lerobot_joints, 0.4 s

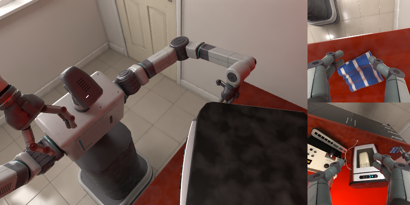R joints 167 45 -63 108 135 -115 -24, 340 -160 1362, 47 17 -87, -34 94 0, 69, tips 0 -44 146, 12 43 146, -12 43 147. L joints 132 80 -101 89 -86 107 87, 531 503 956, -5 1 -100, 20 98 0, 59, tips 0 32 146, 12 -44 147, -12 -44 146. Torso joints 127. Camera 763 -191 1868, -46 42 -78, 75 65 -9
{"right_j1.pos": 166.9, "right_j2.pos": 45.5, "right_j3.pos": -63.1, "right_j4.pos": 107.5, "right_j5.pos": 135.0, "right_j6.pos": -115.2, "right_j7.pos": -24.4, "right_grip.pos": 55, "right_thumb_x.pos": 0.0, "right_thumb_y.pos": -43.7, "right_thumb_z.pos": 145.6, "right_index_x.pos": 11.5, "right_index_y.pos": 42.7, "right_index_z.pos": 146.3, "right_middle_x.pos": -11.5, "right_middle_y.pos": 42.6, "right_middle_z.pos": 146.6, "left_j1.pos": 131.7, "left_j2.pos": 80.4, "left_j3.pos": -101.0, "left_j4.pos": 89.1, "left_j5.pos": -86.3, "left_j6.pos": 106.6, "left_j7.pos": 87.1, "left_grip.pos": 47, "left_thumb_x.pos": 0.0, "left_thumb_y.pos": 32.3, "left_thumb_z.pos": 145.7, "left_index_x.pos": 11.5, "left_index_y.pos": -44.2, "left_index_z.pos": 146.5, "left_middle_x.pos": -11.5, "left_middle_y.pos": -44.0, "left_middle_z.pos": 146.5, "t1.pos": 127.3}

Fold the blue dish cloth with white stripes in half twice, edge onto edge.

{"right_j1.pos": 166.9, "right_j2.pos": 45.4, "right_j3.pos": -63.1, "right_j4.pos": 107.5, "right_j5.pos": 135.0, "right_j6.pos": -115.2, "right_j7.pos": -24.3, "right_grip.pos": 55, "right_thumb_x.pos": 0.0, "right_thumb_y.pos": -43.9, "right_thumb_z.pos": 145.6, "right_index_x.pos": 11.5, "right_index_y.pos": 42.6, "right_index_z.pos": 146.3, "right_middle_x.pos": -11.5, "right_middle_y.pos": 42.9, "right_middle_z.pos": 146.6, "left_j1.pos": 129.1, "left_j2.pos": 77.0, "left_j3.pos": -101.1, "left_j4.pos": 87.0, "left_j5.pos": -84.9, "left_j6.pos": 104.7, "left_j7.pos": 100.5, "left_grip.pos": 47, "left_thumb_x.pos": 0.0, "left_thumb_y.pos": 32.6, "left_thumb_z.pos": 145.6, "left_index_x.pos": 11.5, "left_index_y.pos": -44.3, "left_index_z.pos": 146.5, "left_middle_x.pos": -11.5, "left_middle_y.pos": -44.1, "left_middle_z.pos": 146.4, "t1.pos": 127.3}
